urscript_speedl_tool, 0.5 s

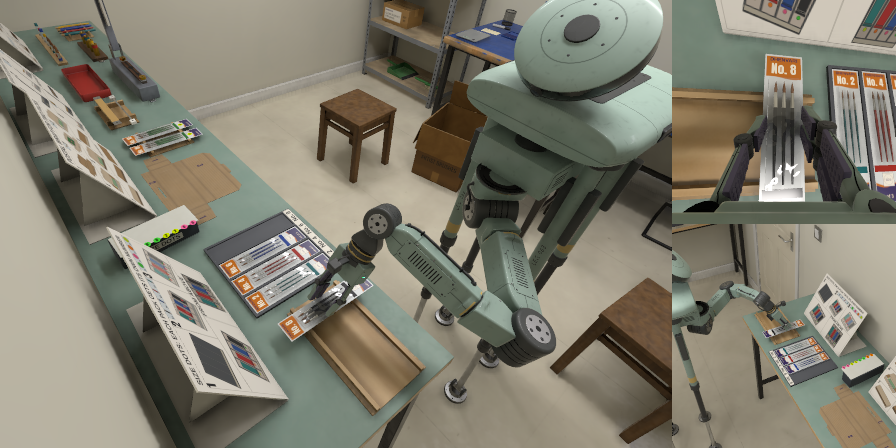R 19 776 537, -46 85 -25, -64 -13 76, 43. Base. Camera 851, 4 70 72, 100 -6 0

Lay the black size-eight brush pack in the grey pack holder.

speedl(in_tool([-0.013, 0.229, 0.033, 0.00, 0.00, 0.00]), a=5)
rq_move(183)
set_base([0.000, 0.000, 0.000])
